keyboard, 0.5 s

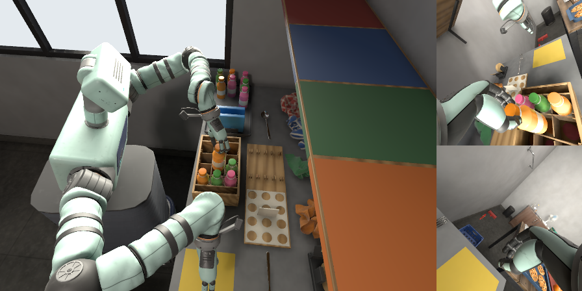R -16 704 124, -1 99 -13, -8 -13 -99, 11, tips 13 27 105, 18 51 105, 3 52 105. L 4 656 524, 0 100 0, -65 0 76, 21, tips 12 -22 104, 18 -56 105, 3 -57 105. Base. Camera 1645, 1 77 63, 100 -1 0

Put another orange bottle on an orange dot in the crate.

R> x1 L> a4 f15 s2 x14
